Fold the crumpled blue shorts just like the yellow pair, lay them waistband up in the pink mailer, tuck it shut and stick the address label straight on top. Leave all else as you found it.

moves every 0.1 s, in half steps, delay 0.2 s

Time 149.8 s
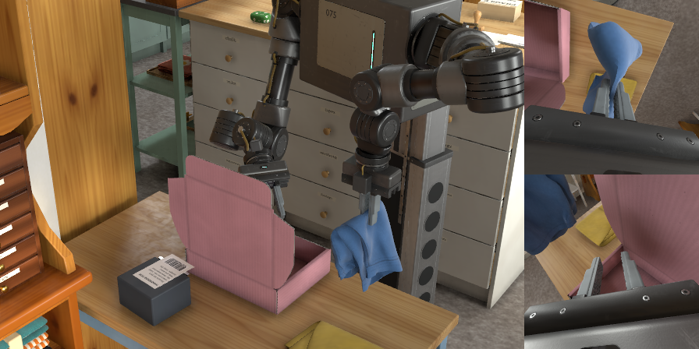C529 R506736628521553418403500475030e501739731 L555722600501600500578499438009e599630566

R449488553502494500500e392466558
R447488553500494500500e397460565
R450488551500494500500e405456566
R448488551502494500500e422458561
R450488551502494500500e439462557
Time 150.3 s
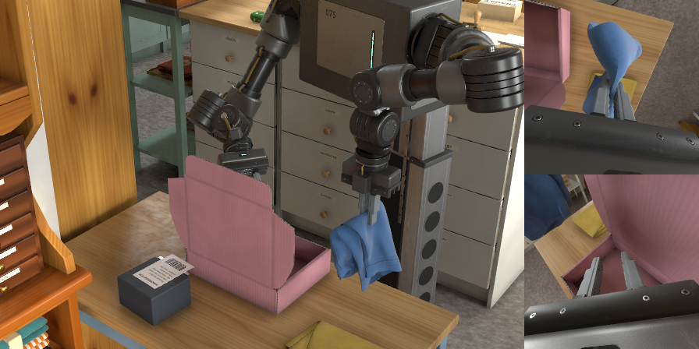C529 R494733639524554420404499471030e476732744 L555722601501600500578499438009e599630566

R449488553502494500500e440456564
R450488551500494500500e448456563
R446488550500494500500e463464557
R448490551502494500500
R448490551502494500500
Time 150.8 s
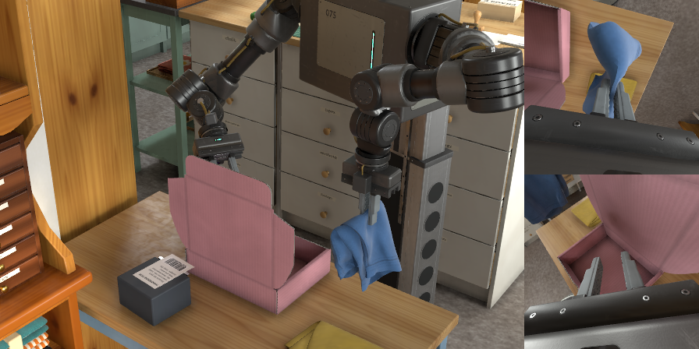C529 R481730653528555422406499466030e458720761 L555722600501600500578499438009e599630566

R450488549502494500500
R450488549
R450488551502496500500
R452488549502494500500e479460547
R457488542e477454545
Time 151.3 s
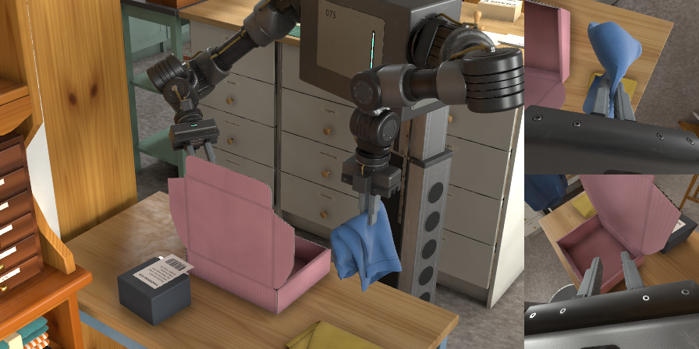C529 R467727666531557424408500461030e451712774 L555722600501600500578499438009e599630566

R467494531500496500500e484464536
R483498518
R495498505
hold
hold
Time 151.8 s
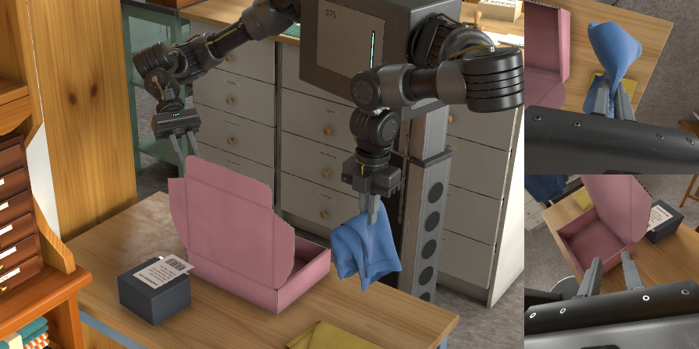C529 R457725676534557425409500458030e447703783 L555722601501600500578499438009e599630566

R500500500
hold
L495500503498498498500
L491504507495498495500
L484508512491498491500e429480516
L480510515488498488500e407472524
